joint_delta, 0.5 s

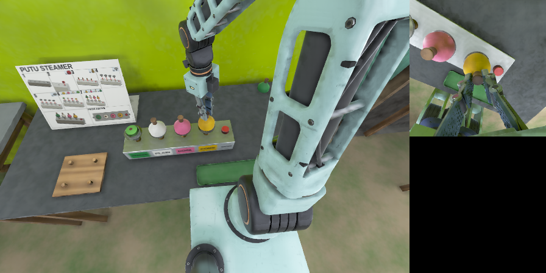R joints -1 14 19 122 -10 51 -21, 375 93 1027, -8 -9 -99, 73 -69 0, 20. Torso joints 411. Base. Head -4 60. Camera -13 130 1530, 50 -4 -87, -8 -100 0

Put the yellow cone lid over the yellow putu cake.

R498509498504495488505497 B500500500
